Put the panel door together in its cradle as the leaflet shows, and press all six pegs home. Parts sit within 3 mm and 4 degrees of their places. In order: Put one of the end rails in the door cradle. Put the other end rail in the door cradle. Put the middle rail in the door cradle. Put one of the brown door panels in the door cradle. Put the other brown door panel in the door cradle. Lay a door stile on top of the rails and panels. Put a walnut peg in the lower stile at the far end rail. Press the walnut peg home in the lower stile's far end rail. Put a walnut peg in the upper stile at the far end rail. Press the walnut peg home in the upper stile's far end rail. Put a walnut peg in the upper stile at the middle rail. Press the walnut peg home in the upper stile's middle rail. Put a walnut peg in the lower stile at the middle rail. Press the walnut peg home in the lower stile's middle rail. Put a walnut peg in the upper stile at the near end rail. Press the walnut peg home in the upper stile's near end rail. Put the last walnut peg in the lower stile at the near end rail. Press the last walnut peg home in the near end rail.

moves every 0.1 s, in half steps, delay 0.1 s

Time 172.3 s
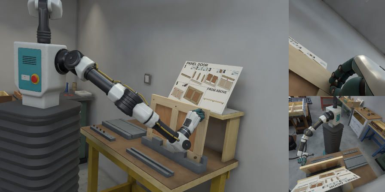C511 R580577550577496564498400497000t516539623i526557626m506551623r490543556l478542551e488555502

R506492509
hold
R496496503
R498494502
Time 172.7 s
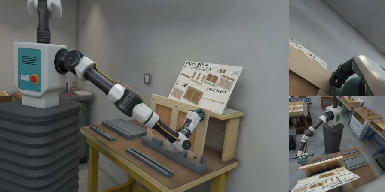C511 R581577550577496564497400497000t516539623i526556626m506550623r490543556l478542551e488556503

hold
hold
hold
hold
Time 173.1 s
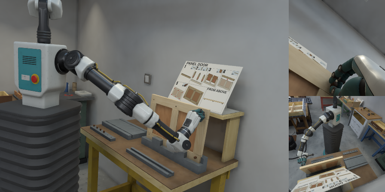C511 R581577550577496564498400497000t516539623i526557626m506550623r490543556l478542551e488556502

R499492504
R496492503t500508497i497493497m500500499r500500501l500500501
Rt499498500i498501499m500508502r500500503l501499504
R494492503t499489501i498509500m500515502r500499506l501498507
R494492501t499487501i499510499m500516502r500498505l500498504
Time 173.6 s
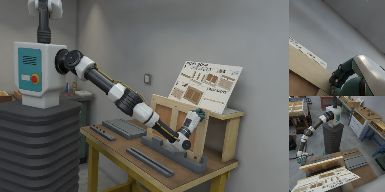C511 R580577550577497564498400497001t516539623i525558626m506552623r490543557l478541552e488555502

R492494499t499488500i499509499m500513501r500499504
R487496496t499491500i500504499m500505500l500500502
R485496492t499496500i500501500m500501500r500500502
R480494489t500500501r500500502
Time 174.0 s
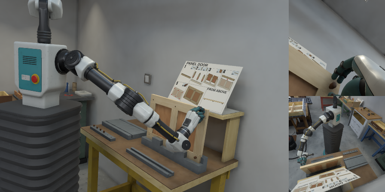C511 R579577549577496564498400497028t515525624i524568625m506568625r490541563l478539557e488554501

R478494487t500502500l501500501
R478492487r500500501
R478488487r500499501
R483480493
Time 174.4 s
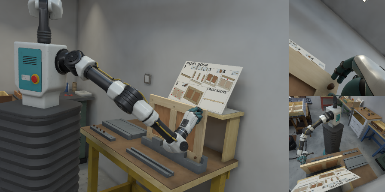C511 R576576546577496564498400497027t515526624i524568625m506568625r490541565l479539559e488551497

R488472500r500499501l500500501
R492470503
R495474505
R495482505
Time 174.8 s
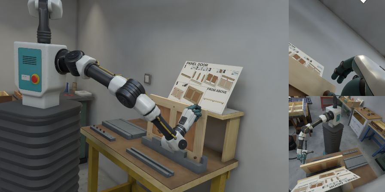C511 R574573545577497564498400497026t515526624i524568625m506568625r490540566l478539560e490543496

hold
hold
hold
R496494503
R499494506
